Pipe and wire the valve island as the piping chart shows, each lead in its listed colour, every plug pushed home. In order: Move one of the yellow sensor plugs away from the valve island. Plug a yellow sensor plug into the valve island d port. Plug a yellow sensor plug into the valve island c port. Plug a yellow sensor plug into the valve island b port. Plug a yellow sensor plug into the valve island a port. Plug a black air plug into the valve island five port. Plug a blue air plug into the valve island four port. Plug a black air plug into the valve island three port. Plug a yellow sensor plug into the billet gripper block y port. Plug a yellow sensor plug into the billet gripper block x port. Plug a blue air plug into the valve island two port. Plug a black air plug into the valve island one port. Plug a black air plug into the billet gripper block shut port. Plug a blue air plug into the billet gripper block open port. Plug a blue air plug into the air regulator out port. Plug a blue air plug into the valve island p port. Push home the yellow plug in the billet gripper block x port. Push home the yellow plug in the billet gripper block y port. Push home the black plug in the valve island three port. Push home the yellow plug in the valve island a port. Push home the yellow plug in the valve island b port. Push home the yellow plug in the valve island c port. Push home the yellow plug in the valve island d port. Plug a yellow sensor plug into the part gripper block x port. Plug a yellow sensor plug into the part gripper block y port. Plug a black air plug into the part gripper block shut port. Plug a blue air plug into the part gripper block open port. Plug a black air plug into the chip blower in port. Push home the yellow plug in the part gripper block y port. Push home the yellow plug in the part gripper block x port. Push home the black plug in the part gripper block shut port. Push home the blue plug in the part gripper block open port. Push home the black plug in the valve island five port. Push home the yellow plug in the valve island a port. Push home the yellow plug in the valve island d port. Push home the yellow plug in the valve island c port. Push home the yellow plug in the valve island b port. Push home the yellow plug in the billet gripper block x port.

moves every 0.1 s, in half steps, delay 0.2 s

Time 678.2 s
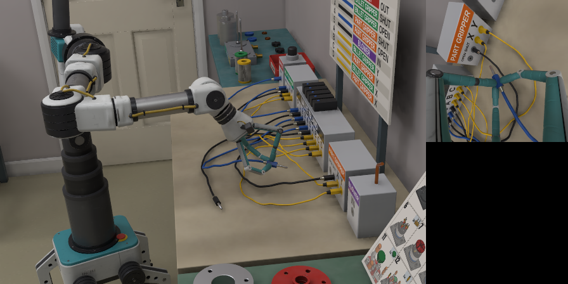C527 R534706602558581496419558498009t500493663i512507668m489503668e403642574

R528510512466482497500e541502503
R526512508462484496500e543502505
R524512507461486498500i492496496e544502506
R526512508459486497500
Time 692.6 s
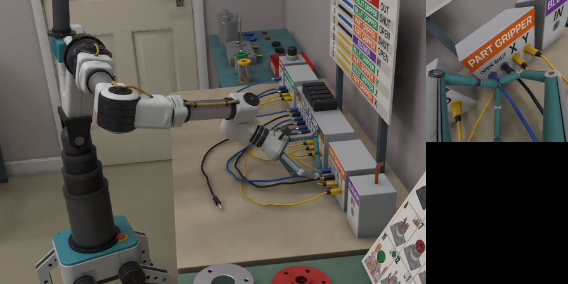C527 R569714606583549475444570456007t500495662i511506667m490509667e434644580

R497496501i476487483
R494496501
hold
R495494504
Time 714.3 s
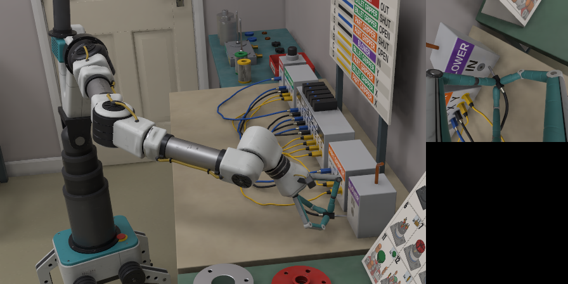C527 R564717554562578501422562492012t500491665i512507666m488505667e429652578

hold
hold
hold
hold
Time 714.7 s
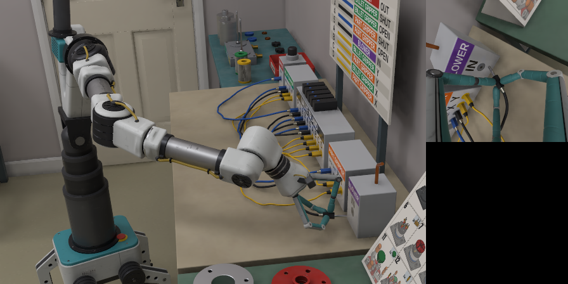C527 R564717554562578501422562492012t500491665i512507666m488505667e429652578

hold
Ri488495495
hold
hold
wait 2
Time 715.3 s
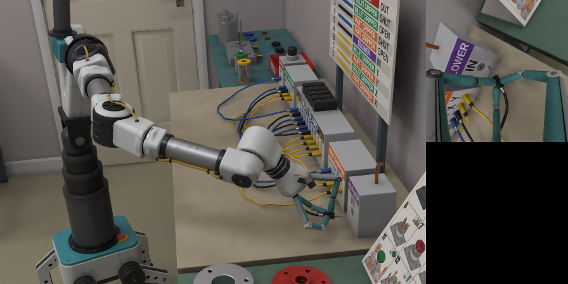C527 R564717554562578501422562492012t500491665i512507666m488505667e429652578

hold
hold
hold
Rm516499490
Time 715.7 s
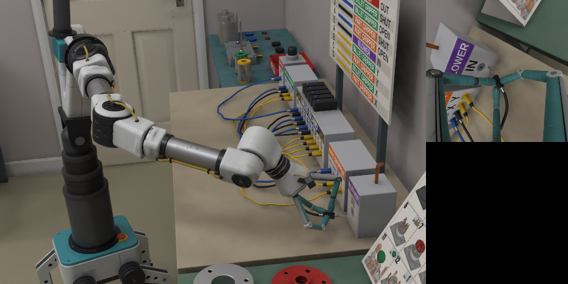C527 R564717554562578501422562492012t500491665i512507666m488505667e429652578

hold
Ri488496495
hold
hold
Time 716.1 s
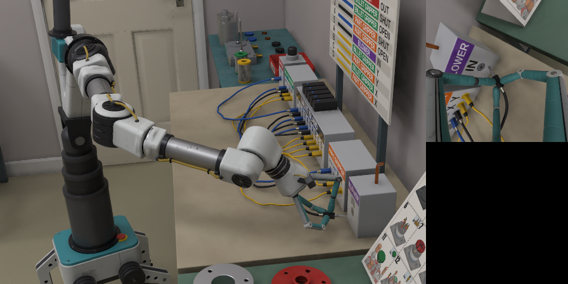C527 R564717554562578501422562492012t500491665i512507666m488505667e429652578

hold
hold
R498496503494494501500
R498496503490488501500
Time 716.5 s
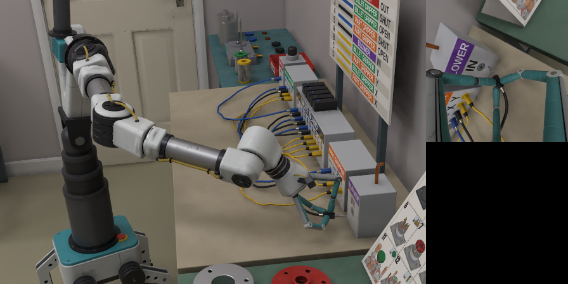C527 R564717554562578501422562492012t500491665i512507666m488505667e429652578

R499496504484478502500
R498496506479472503500
R501496506476468503500
R503496507474468502500
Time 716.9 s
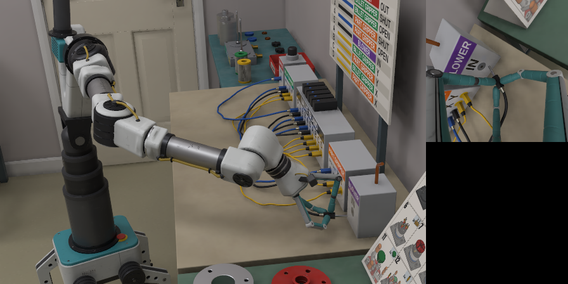C527 R564717555562579500422561484012t500491665i512507666m488505667e430652578

R503496507477470502500t500507496i487492494m514494493
R501496506480474501500
R499496504487484501500
R499496504493492500500
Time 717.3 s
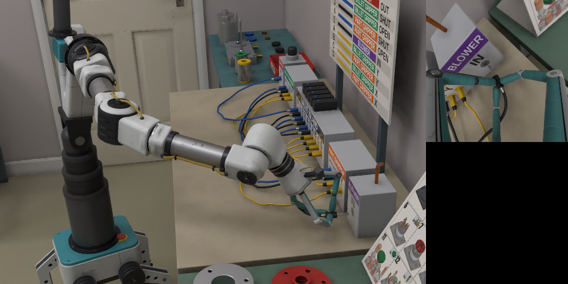C527 R565717555561580500427556462011t500491665i512507666m488505667e432651579

R499496504497496501500t500502500i489494495m513498493
Rt500500502i491495496m512499494
Rt500499503i492496497m511500495
Ri493496497m510501495
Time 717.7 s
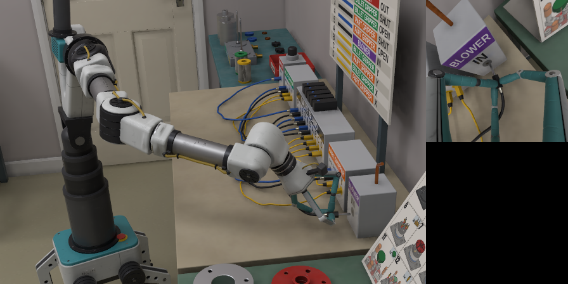C527 R566718556560580500429553453008t500495662i511506667m487501669e433650580

Rt500498502i494497498m509502496
Rt500498502i495497498m508502496
Rt500498502i496497499m507502497
Ri496498499m507503497
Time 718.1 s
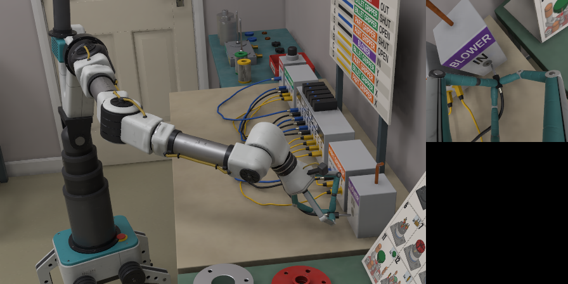C527 R566718556560580500429553453009t500494665i511506667m486501669e434650580

Rt500499501
Rm506503497
R495494504t500499500i496497498
R496494507i497497498m506503498
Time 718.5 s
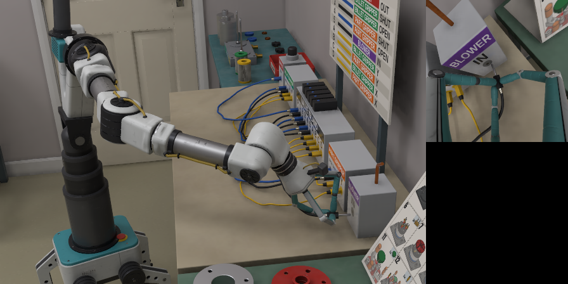C527 R566718556560580500429553453011t500492667i512507669m486502669e434650580

R496492509t500497501i501500501m500501501
R498492511t500498501i501501501
R498490511
R501490510
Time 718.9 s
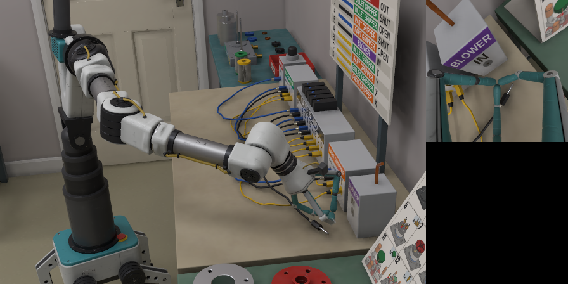C527 R566717556560580500430553453006t500491667i508505667m492505667e434650580

R501492510
R503494507m499500500
R504494505
R507494504
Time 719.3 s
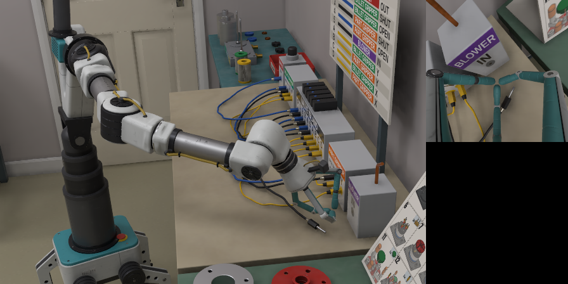C527 R566717557560580500430553453008t500489668i509506668m491505668e434650580

R505496503
R502496504
R499496504
hold
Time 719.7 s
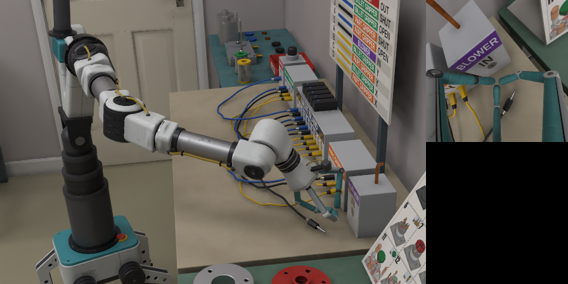C527 R568716557560580500430553453008t500489668i509506668m490505668e436650580

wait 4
R494494506
hold
hold
hold
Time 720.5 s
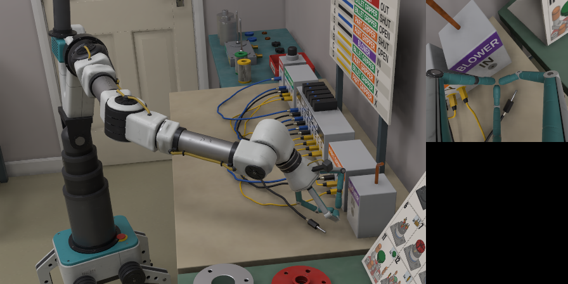C527 R568717557560580500430553453008t500489668i509506668m490505668e436650581

R494496506500504500500t500499500i502500500m499501500
R492494509502508501500t500498500
R488494511503516502500
R487492513505524503500t500498500i502501500m498501500
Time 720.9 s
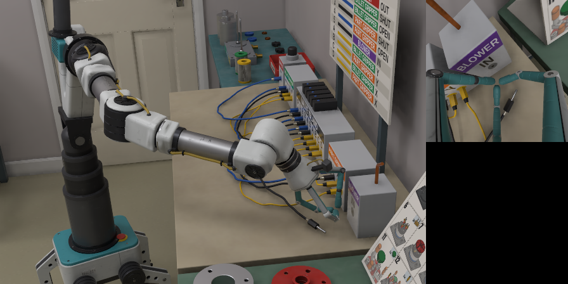C527 R568716558560580499429553453010t500489668i510506668m490505668e436650580

R483494515505532503500t500498500
R480492515507536504500t500498500i502502500m498501500e491504499
R479492517507538504500t500497500i502502500m498502500
R480488515507540504500
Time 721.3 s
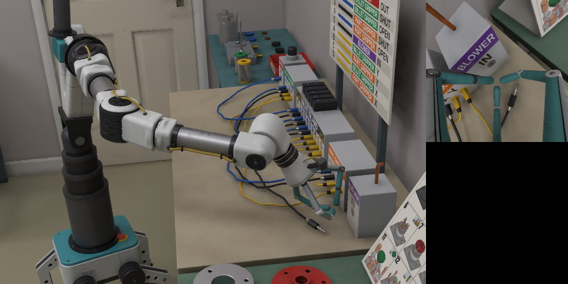C527 R566716559558581493422553466015t500486668i512506668m488507668e434649580

R479490517506540506500t500497500i503501500m497502500
R479490517506540506500
R482492517508540506500t500497500i503502500m497501500
R482492517508540506500
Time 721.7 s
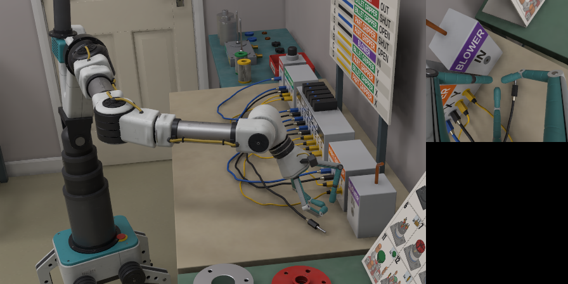C527 R563715560553583483415551487021t500483668i515508668m486509668e431650579

R480492515507540504500t500497500i503502500m497502500
R480490515507540504500
R480492515508540503500
R480492515508540503500m499500499
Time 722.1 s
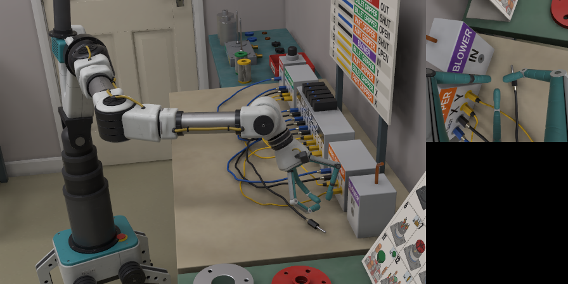C527 R559715562545585475413549511028t500479668i518510668m482510668e432649579

R480492515509540501500m500500499
R480492515507540500500
R480492515507540500500
R482492517507540500500
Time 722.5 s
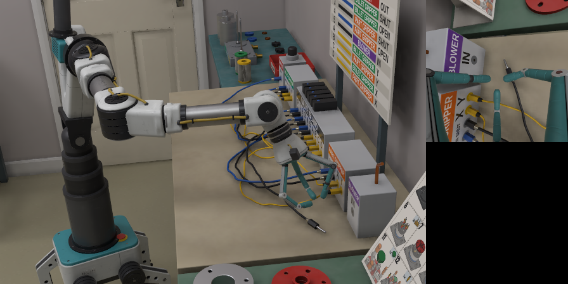C527 R556714563538587469418547534030t500479668i519511668m481511667e433648579

R483492515509540501500
R481492514509540501500
R480492515510540499500
R480492515508540498500
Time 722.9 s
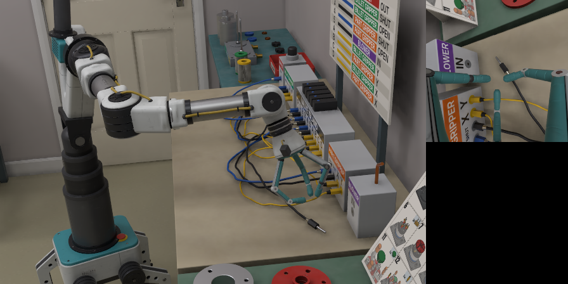C527 R552713565530589465429545554030t500479668i519511668m482511667e436647580

R483492515507536500500
R485492512504530501500
R487494508504522501500
R491494506503514499500
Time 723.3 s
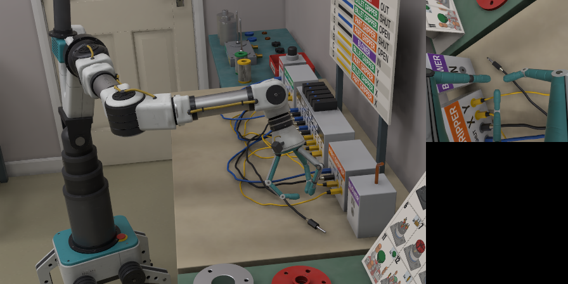C527 R549713567522591464444542571030t500479668i519511668m482511667e438646581

R492496504
hold
R496498502500502500500
hold
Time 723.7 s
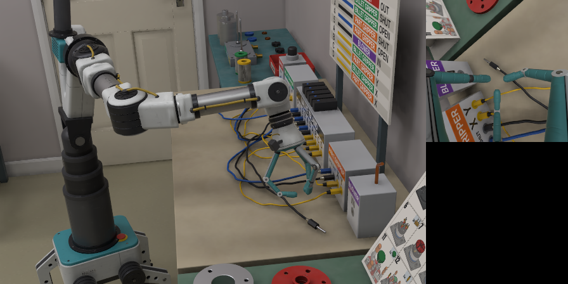C527 R547713568519591464450541576030t500479668i519511668m482511667e440646582

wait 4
R497496501
R498496499
hold
hold
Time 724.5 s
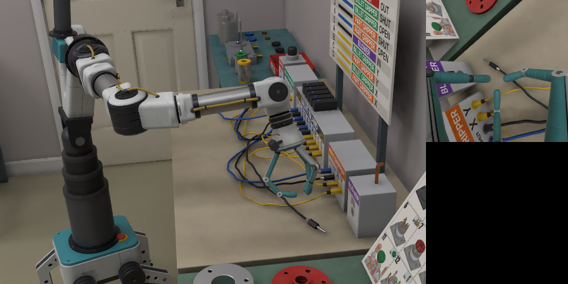C527 R547713567519591463451541577030t500479668i519511668m482511667e440646582

hold
R501504496498498499500e508486503
R503514488497498498500
R508526477495498497500
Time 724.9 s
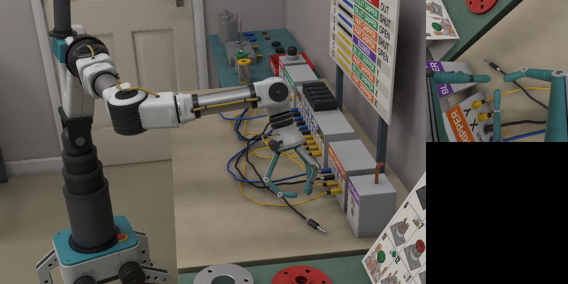C527 R548713567519591463451541577030t500479668i519511668m482511667e440646582

R509538468492498494500t500502500i498499500m502499500
R516542462490498493500t500503499i496498498m503498499
R514542461490498493500t500502500i498499500m502499500
R511540466492498494500
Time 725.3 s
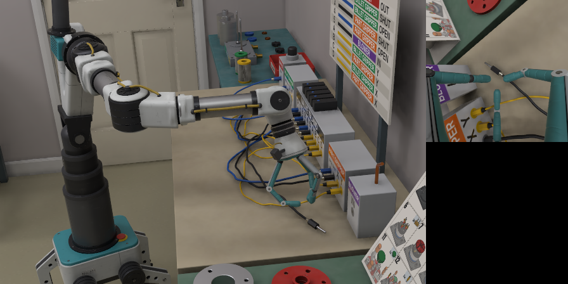C527 R550718563521589460451545575028t500480668i518510668m482510667e440644582

R509538472493498496500
R505534482
R502528489
R499520497
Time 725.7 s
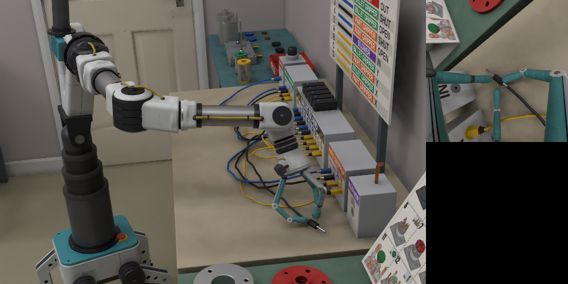C527 R552725556524587456451549572025t500481668i516510668m484510667e442645583

R497514501
R497510501
hold
Rm500502502
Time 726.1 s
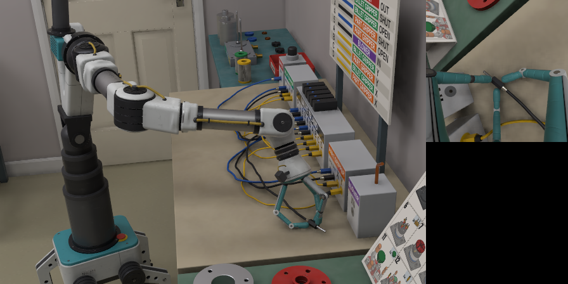C527 R553728556525587457451550572024t500481668i516508667m484508666e443645583

Ri500503502
Ri500504502
Rm499503503
Ri500505503
hold
Rm499504504
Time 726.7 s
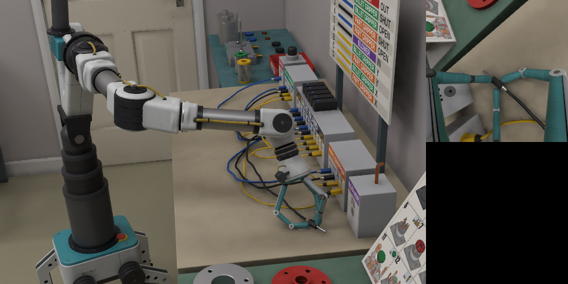C527 R553728556524587457451549572024t500481668i516507666m484508666e443645583

R499508502500498500500i500506503
R498508503502496501500
R498508503502496501500t500503500i498503502m502502502
Rt500502499i497501500m502500500
R498508503499498502500t500509495i490496496m510496495
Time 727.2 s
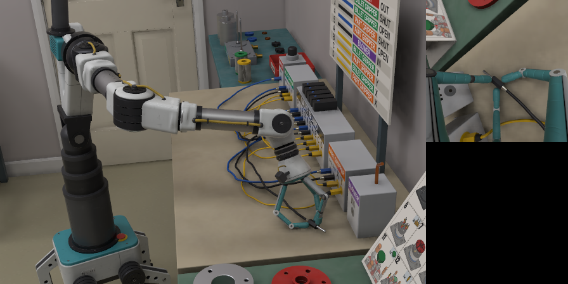C527 R553728556525587458450548572023t500481668i516508667m484508667e443645583

Rt500515491i483492491m517492490
Rt500512493i486494493m513494492
R497504501t500510495m511495494
Rt500509496m512494494
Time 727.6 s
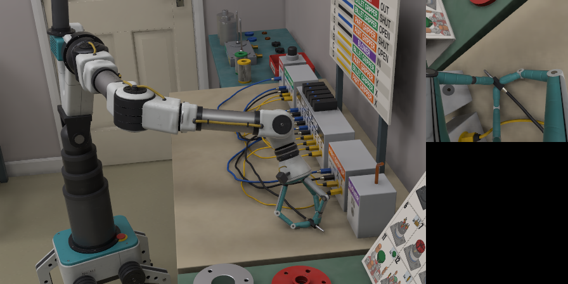C527 R553729556525588459449548571013t500487664i513505664m489505665e443645583

hold
Rt500508497i487495495m511495495
R497500501i488495496
R497496501t500507498i489496496m510496495
R497490501t500506498i490496496m509496496
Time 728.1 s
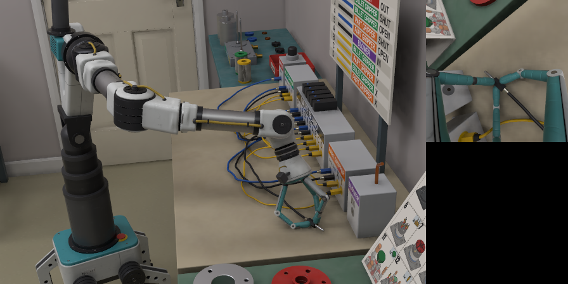C527 R553729556525588459449548571012t500488664i513505665m489505665e443645583

R497484501t500508497i488495495m511495494
R496478502t500513492i481490489m518491488
R498472503t500513492i480490488m519490487
R498466503t500512493i480491489m519490488
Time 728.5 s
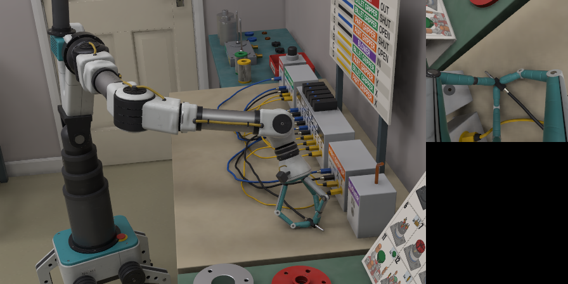C527 R553728556525588459448548571012t500489664i513506666m489505666e442645583

R499462502t500511494i481491489m518491489
R497466501t500510495i481491490
R496474502i482492490m517492489
R496484502t500509496i483492491m516492490
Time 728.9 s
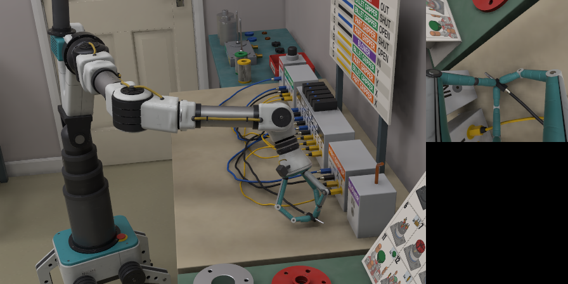C527 R553723556525588459449548571010t500491663i513505666m489505667e441645583

Rt500508496
Rt500506497i484493491m515493491
Ri485494491m514493491
Rt500505498i486494492m513494492
